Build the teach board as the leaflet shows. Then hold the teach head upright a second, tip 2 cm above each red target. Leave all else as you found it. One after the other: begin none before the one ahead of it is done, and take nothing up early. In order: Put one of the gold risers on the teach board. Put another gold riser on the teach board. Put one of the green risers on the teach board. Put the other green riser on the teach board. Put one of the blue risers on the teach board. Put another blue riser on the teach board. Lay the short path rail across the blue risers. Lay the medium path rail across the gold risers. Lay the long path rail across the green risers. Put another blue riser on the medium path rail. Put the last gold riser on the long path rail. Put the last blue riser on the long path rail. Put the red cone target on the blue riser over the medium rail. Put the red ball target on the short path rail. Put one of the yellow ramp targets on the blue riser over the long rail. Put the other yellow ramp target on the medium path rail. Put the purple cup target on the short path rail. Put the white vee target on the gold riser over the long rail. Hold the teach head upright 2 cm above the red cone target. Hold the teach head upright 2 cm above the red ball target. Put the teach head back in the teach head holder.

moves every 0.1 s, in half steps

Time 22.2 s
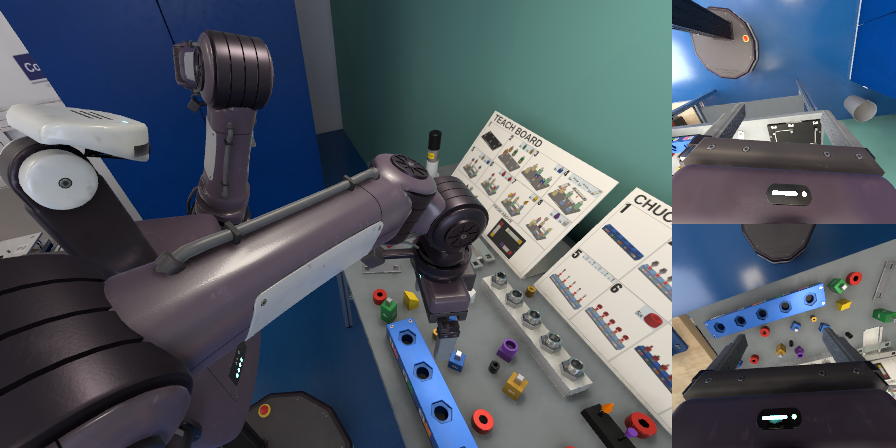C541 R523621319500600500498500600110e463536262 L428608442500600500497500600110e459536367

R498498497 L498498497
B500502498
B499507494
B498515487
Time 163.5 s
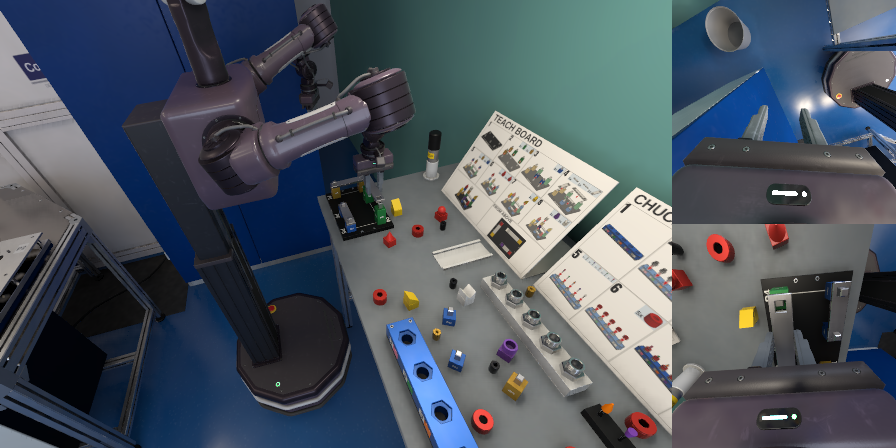C541 R513657456500600499403500476027e512560387 L461650583499600500477499403045e480550517

R500498497
R502498499
hold
hold
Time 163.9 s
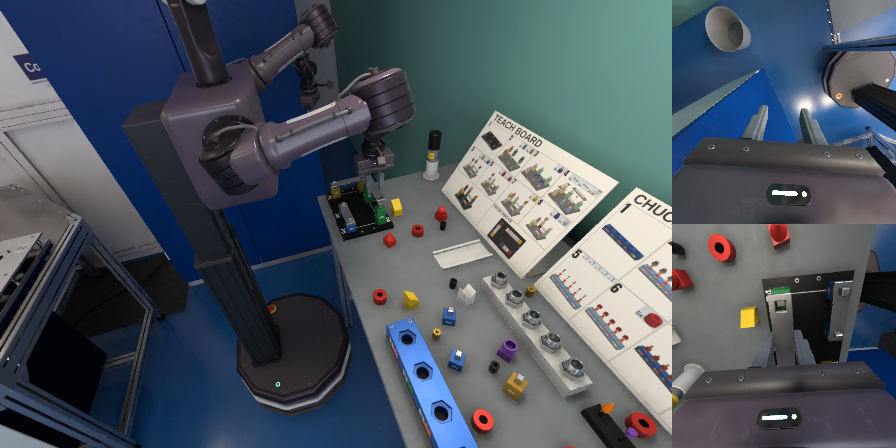C541 R514657456500600499403500476027e512560388 L461650583499600500477500403045e480550517

hold
R498500497
R498504497
R499508496
R499510496
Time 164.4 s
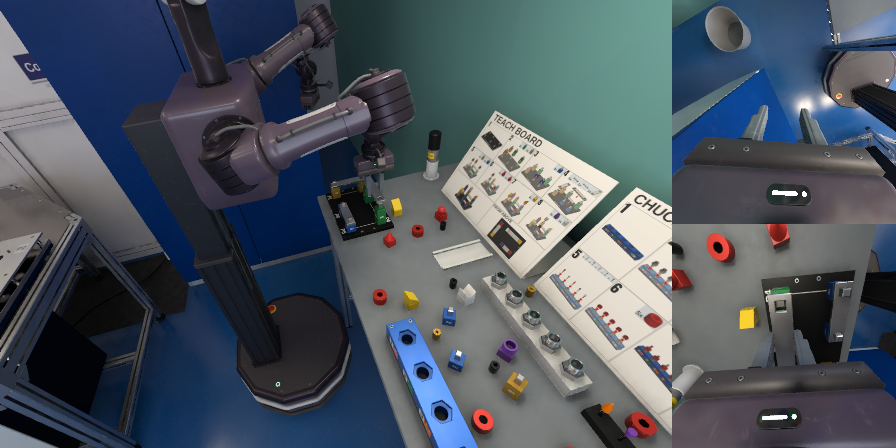C541 R513657456500600499403499476027e512560388 L461650583499600500477500403045e480550517

R499510496
R499508496
R498506497
R498506497
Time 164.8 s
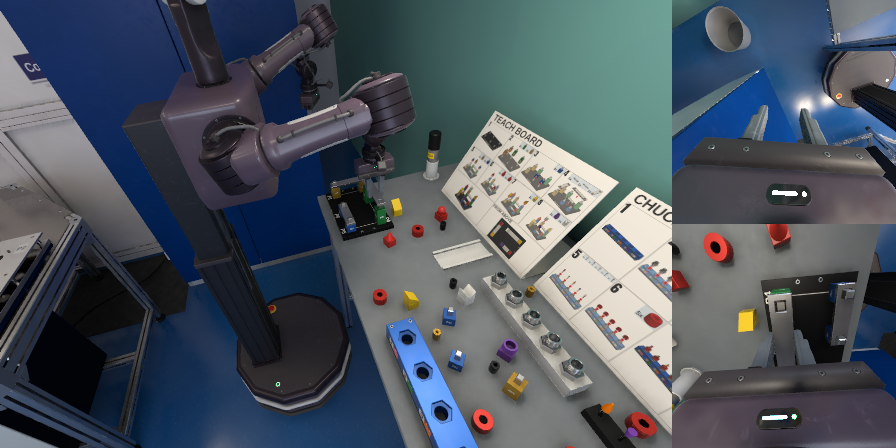C541 R514660456500600499403499476027e513561388 L461650583499600500477500403045e480550517

R498508497
R499508498
R499508498
R498508497
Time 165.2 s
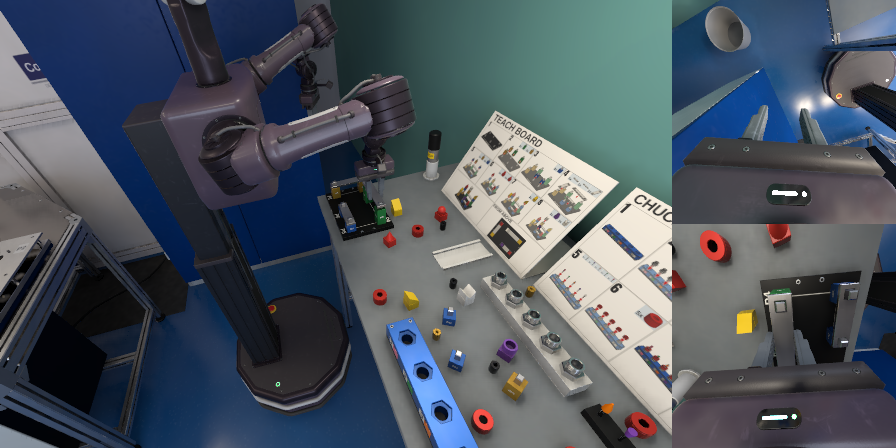C541 R514662456500600499403499476027e513563388 L461650583499600500477500403045e480550517

R498506497
R499506496
R499508496
R499508496
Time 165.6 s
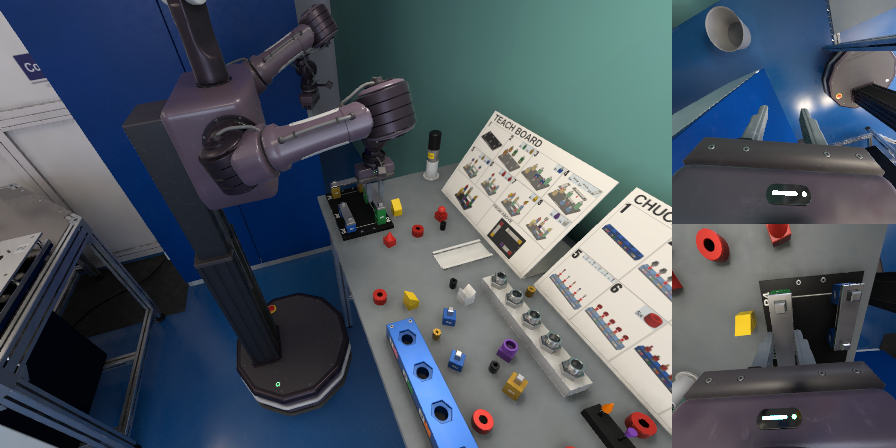C541 R514664456500600499403500476027e513564388 L461650583499600500477500403045e480550517

R498508497
R496510495
R499498498500500500500
R499498496
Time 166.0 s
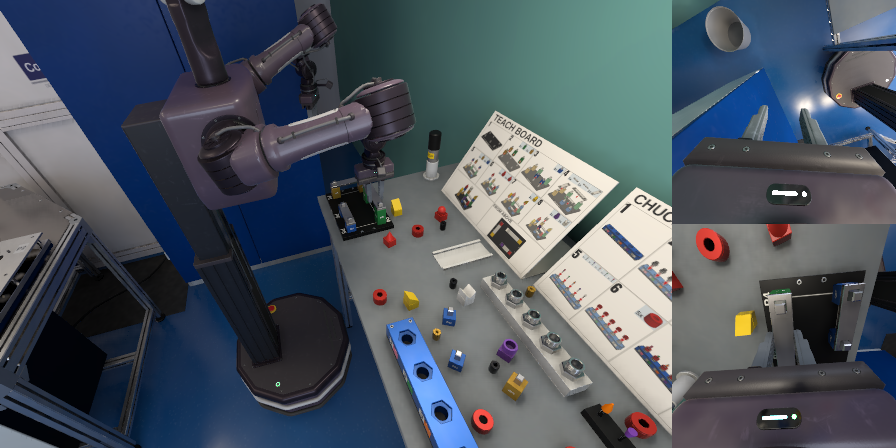C541 R514664456500600500403500476027e513564388 L460650583499600500477500403045e480550517

hold
hold
hold
hold
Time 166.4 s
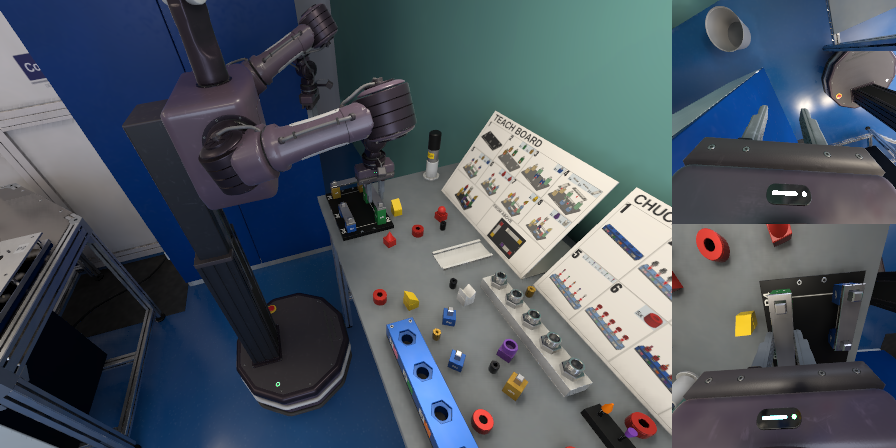C541 R514664456500600500403500476027e513564388 L461650583499600500477499403045e480550517

R498500497498500501517
hold
hold
hold
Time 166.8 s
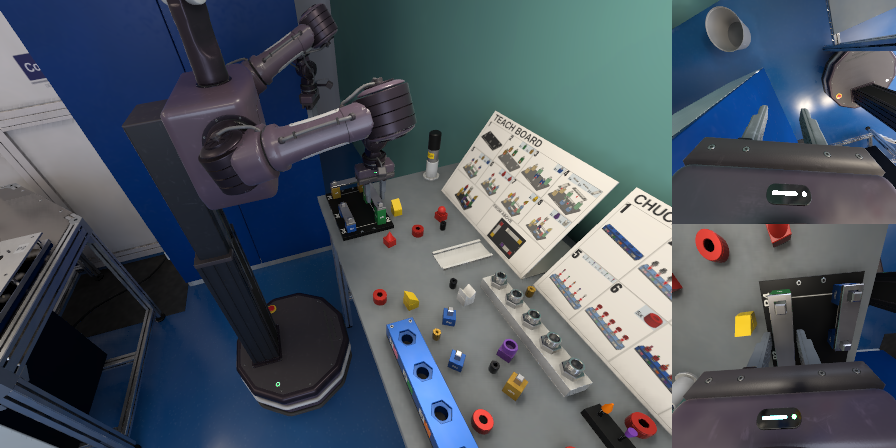C541 R514664455500600499403499476043e513564388 L461650583499600500477500403045e480550517

hold
hold
hold
hold
R499488498
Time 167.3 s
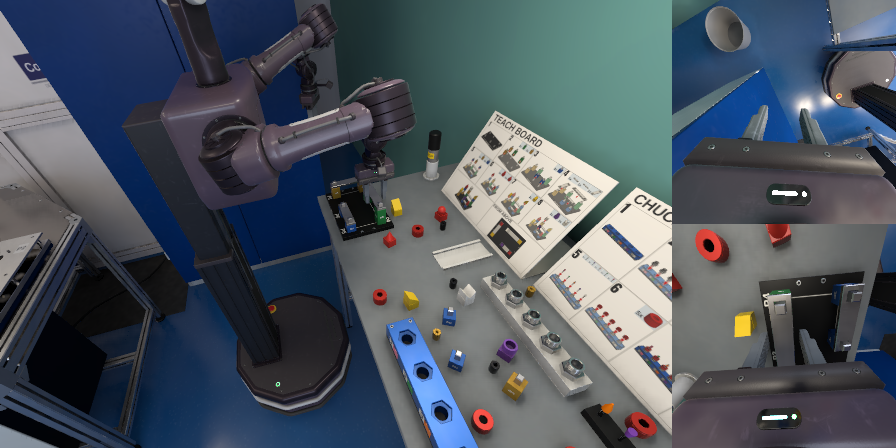C541 R514664455500600499403499476044e513564388 L461650583499600500477500403045e480550517

R498476497
R500462493502500499500
R502452489
R507460472500494500500
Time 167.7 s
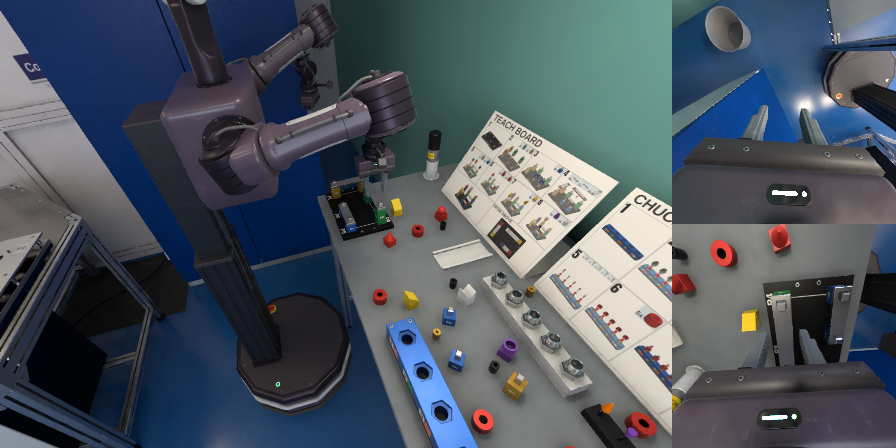C541 R514655454500600499403500475044e513560385 L461650583499600500477499403045e480550517

R512476453500486500500
R520494427500478500500
R524506409500474500500e488490424
R528510401500472500500
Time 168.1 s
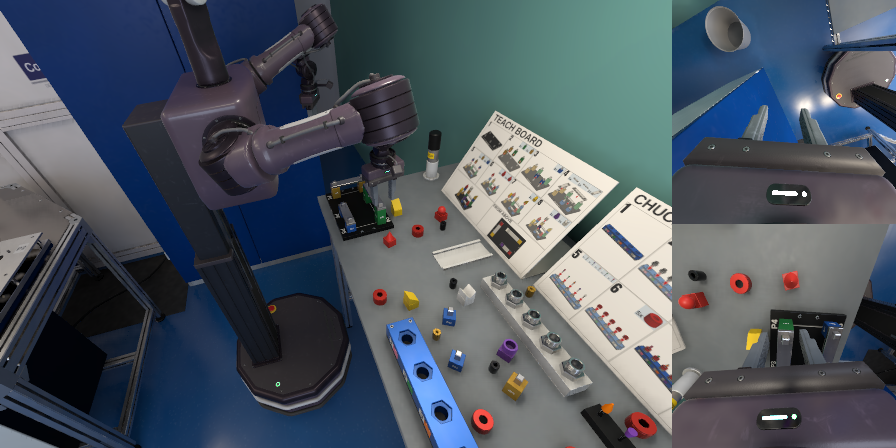C541 R519655437500600500409500459044e511557372 L461650583499600500477499403045e480550517

R529510403500472500500
R529508406500472500500
R530508407500472500500e474498432
R529508406500472500500
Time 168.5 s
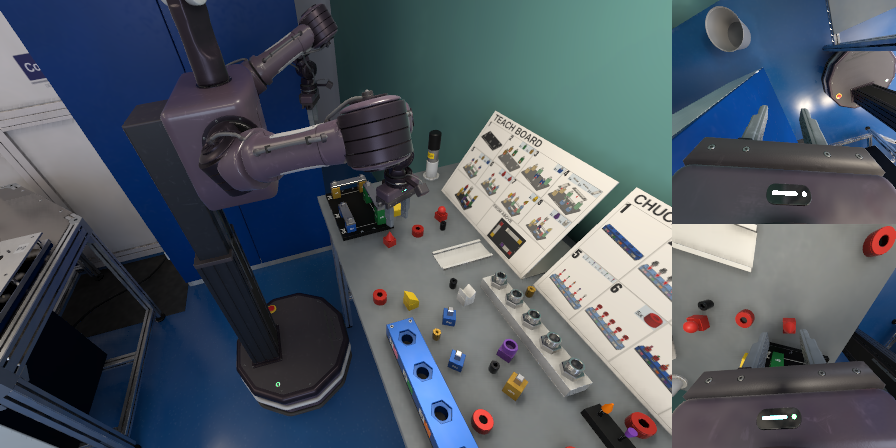C541 R526657417500600500420500440044e505557354 L461650583499600500477499403045e480550518

R529508403500472500500
R532510406500472500500
R533510408499472498504
R532508406499472498500
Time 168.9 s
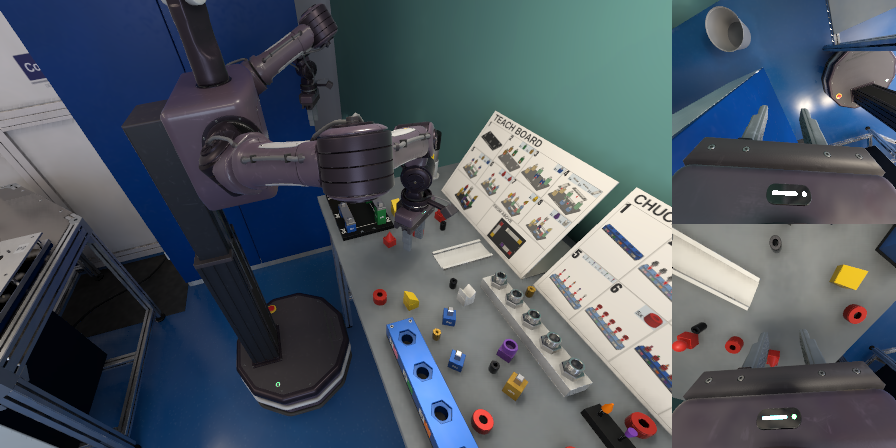C541 R534659396500600500434500425044e498559340 L461650582499600500477500403045e480550518

R529508406500472500500e467530450
R527510407500472500500
R526510405500472500504
R527506407499472498497
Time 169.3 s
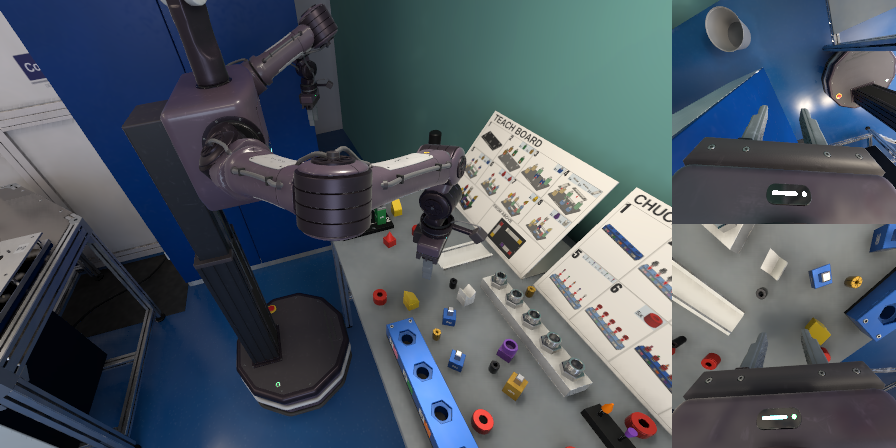C541 R540662375500600501452500412048e490565330 L461650582499600500477500403045e480550518

R526506408499472498500e475520474
R525512406500472500500
R524520412500472500508
R517532440499482498500e503522498
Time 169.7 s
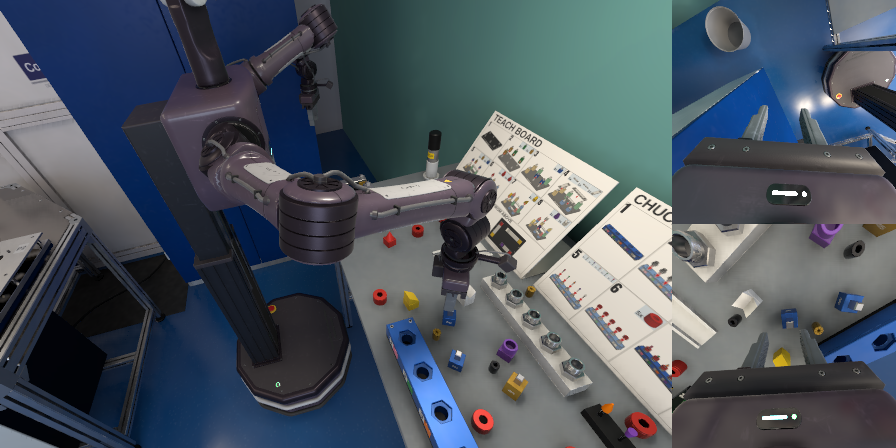C541 R546665356500600501471501404045e484569324 L461650582499600500477500403045e480550517

R508540471499492498500
R500544490
R498540501e514524509
R498540504
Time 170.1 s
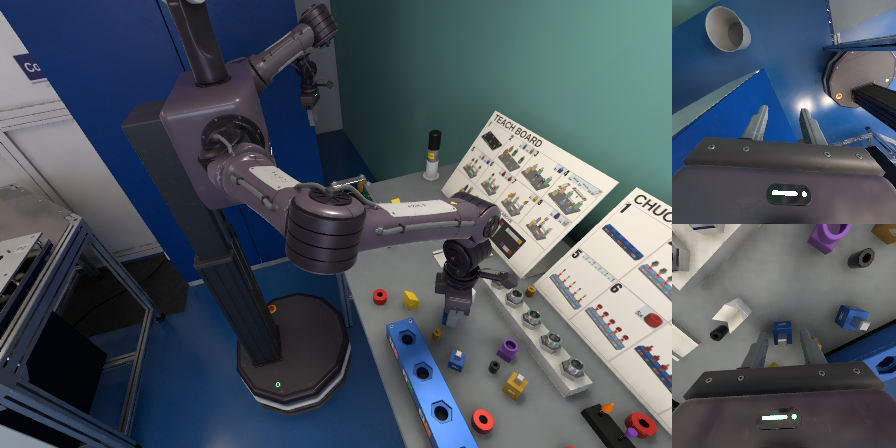C541 R547675354500600500473500404046e486573325 L461650582499600500477500403045e480550518

R497538502
R498526501e509518506
R496516501
hold
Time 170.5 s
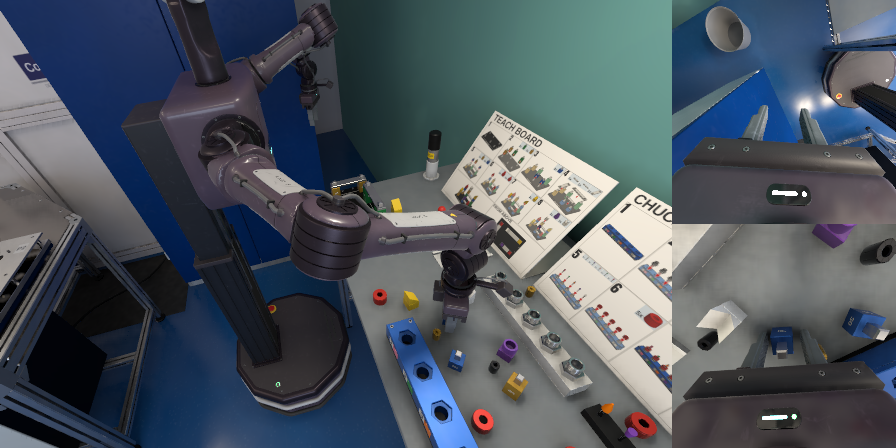C541 R547681354500600500472500404046e487577325 L461650582499600500477500403045e480550518

R498500501
hold
R497498500500500500460
R497498500500500500460
R497498500500500500460
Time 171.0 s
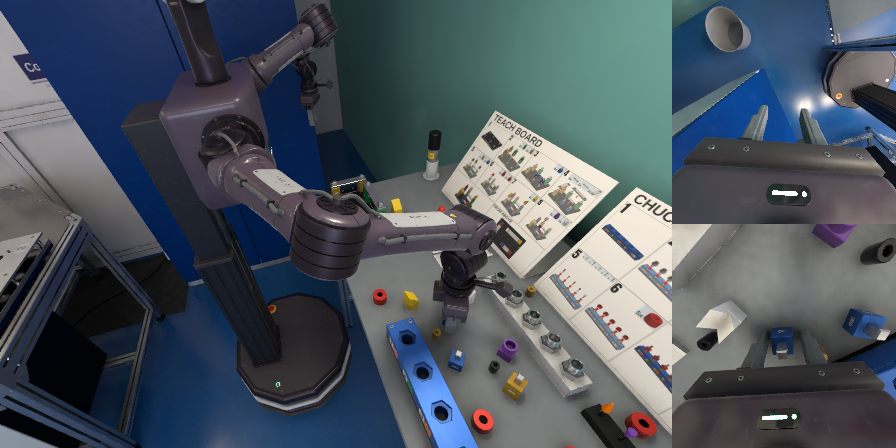C541 R547681354500600500472500404041e487577325 L461650582499600500477500403045e480550518

hold
R498498501500500500467
hold
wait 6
R497498502
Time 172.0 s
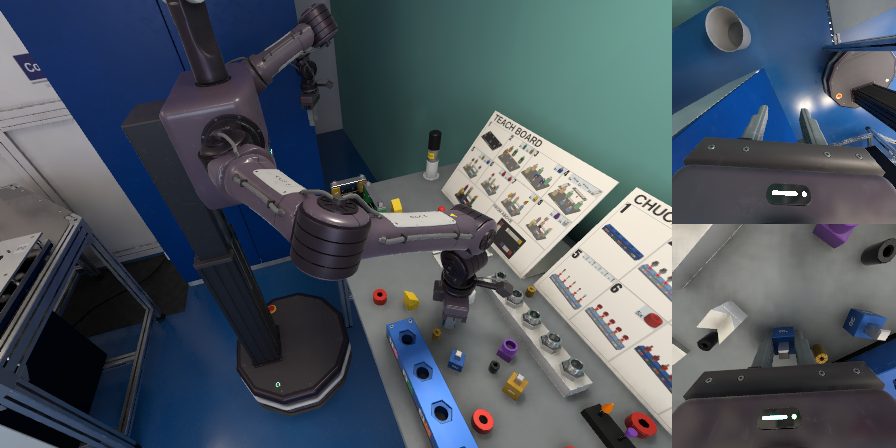C541 R547681354500600500472500404027e487577325 L461650582499600500477500403045e480550518

hold
hold
hold
R498488501
R497476500
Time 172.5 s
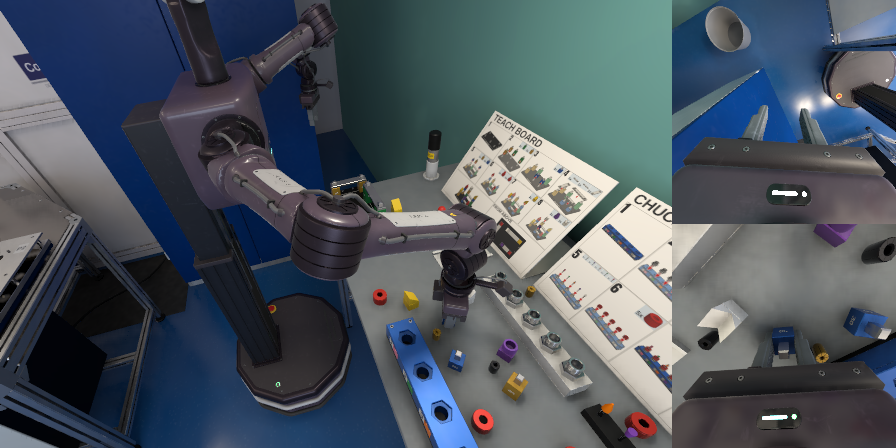C541 R547680354500600500472500404027e487577325 L461650582499600500477500403045e480550518

R497460500
R496446498498500501500
R497436500
R497430502
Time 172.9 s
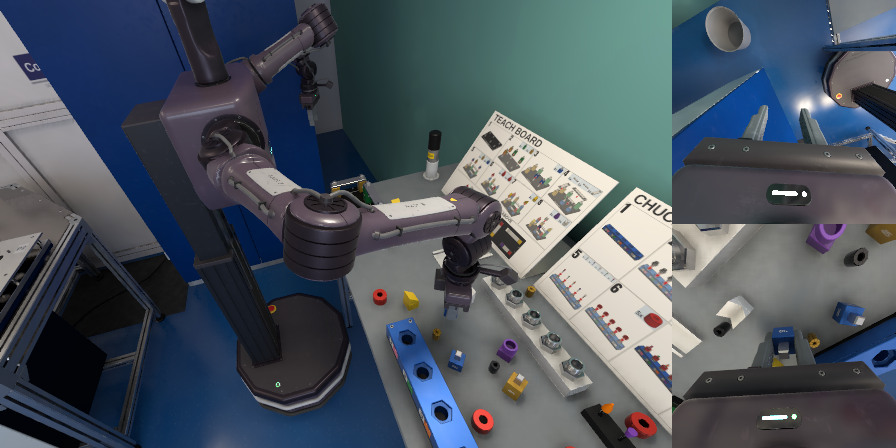C541 R546669354500600500472500404027e484574323 L461650582499600500477500403045e480550518

R496420511
R491416524e500474503
R481440552500494500500
R473472578498490501500e522478519
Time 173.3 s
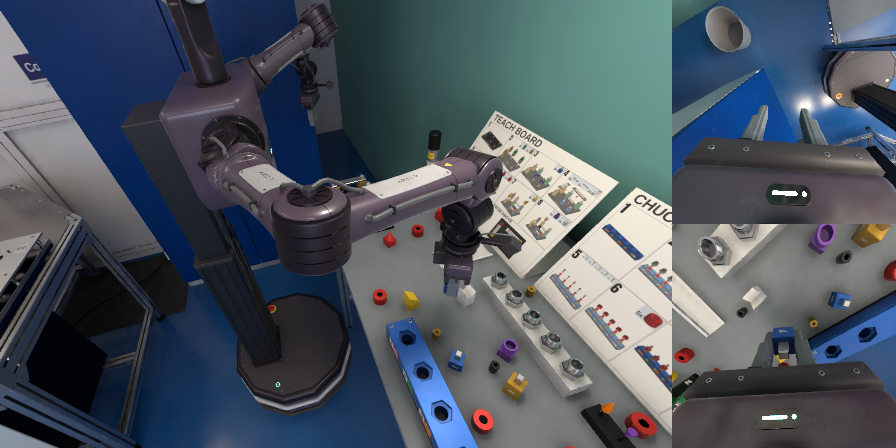C541 R545654360500600500474500403027e483570323 L461650582499600500477500403045e480550518

R471490592498490501500
R471496594500490500500e534476532
R471500594503490500500e536472538
R473498593503490500500
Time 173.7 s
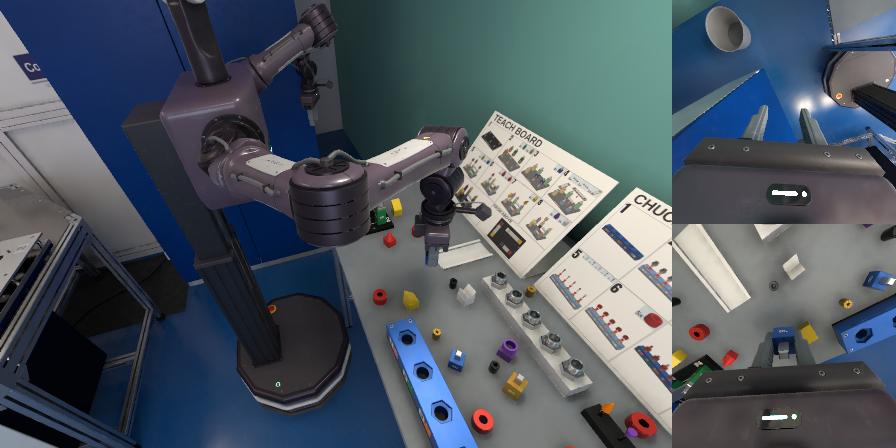C541 R539653381500600499482499402027e490565329 L461650583499600500477500403045e480550518

R471498592500490500500
R470498593500490500500
R468496594500490500500e541482557
R468494594501490502500e538466567
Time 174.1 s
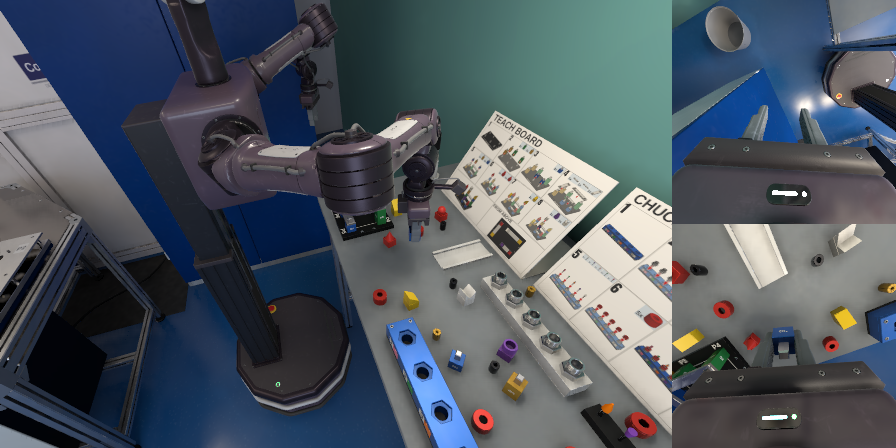C541 R532653401500600499489499401027e498562340 L461650582499600500477500403045e480550518

R469494591502488499500
R469496591502488499500e536484571
R470498590500490500500
R472500589501490502500
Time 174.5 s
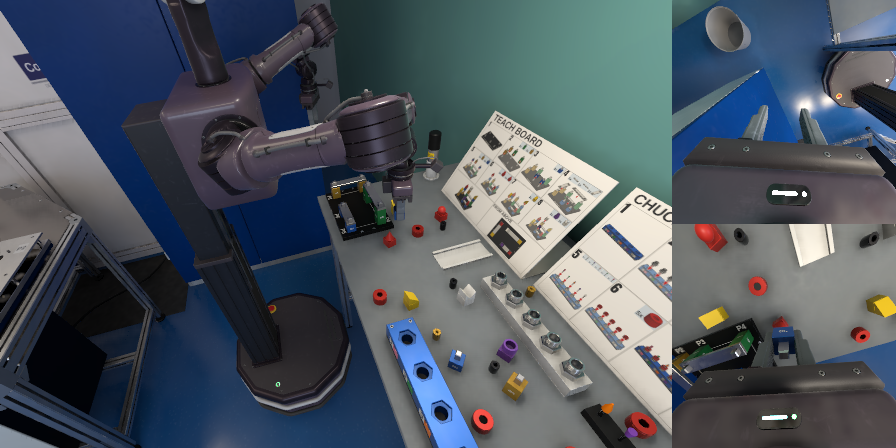C541 R526652422500600499498499400027e506557356 L461650583499600500477500403045e480550518

R469502588501490502500
R469500588502490499500
R469498588502490499500e515496586
R467498590500490500500
